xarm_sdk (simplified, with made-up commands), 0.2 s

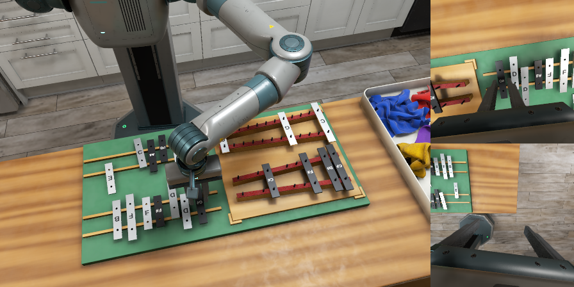R 480 -365 1140, 0 0 -100, 0 -100 0, 128. L 666 212 863, 0 0 -100, 14 -99 -1, 28. Base. Camera 1095 259 1727, -57 1 -82, 6 100 -3
right.set_servo_cartesian([480.2, -364.6, 1140.3, -179.9, 0.1, 0.0])
right.set_gripper_position(850)
left.set_servo_cartesian([666.0, 211.6, 863.3, -179.7, 0.2, 8.0])
left.set_gripper_position(184)
base.move(0.0, 0.0, 0.0)

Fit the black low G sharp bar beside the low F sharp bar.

right.set_servo_cartesian([479.7, -364.2, 1140.6, -179.9, 0.1, 0.0])
left.set_servo_cartesian([666.0, 211.9, 861.4, -180.0, 0.0, 8.0])
